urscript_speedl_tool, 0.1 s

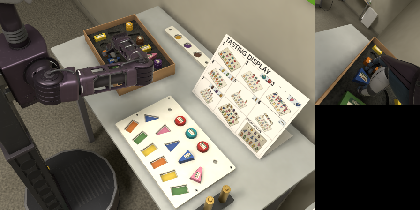R -206 1073 1130, 0 100 0, -47 0 88, 45, tips 13 11 105, 20 69 106, 6 67 105, -8 34 55, -18 33 50. Base. Camera 1119, 0 78 62, 100 0 0

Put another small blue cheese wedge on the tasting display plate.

speedl(in_tool([-0.001, -0.002, 0.017, 0.00, 0.00, 0.00]), a=5)
rq_move(150)
set_thumb([0.000, 0.000, 0.000])
set_index([0.000, 0.000, 0.000])
set_middle([0.000, 0.000, 0.000])
set_ring([0.000, 0.000, 0.000])
set_little([0.000, 0.000, 0.000])
set_base([0.000, 0.000, 0.00])
